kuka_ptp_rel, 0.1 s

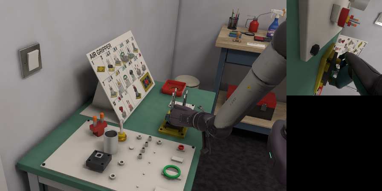R joints -53 45 -33 130 -115 49 104, 489 -37 35, 25 -89 -37, 96 27 2, 29, tips 13 19 124, 15 80 125, 6 45 63, -10 43 56, -22 42 51. Torso joints 634. Base. Camera 344 881 588, 27 -85 -46, -94 -33 6

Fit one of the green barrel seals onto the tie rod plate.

GRIP(13.5)
SET_thumb({thumb_x -0.4, thumb_y -2.1, thumb_z 0.2})
SET_index({index_x -0.1, index_y 2.4, index_z 0.1})
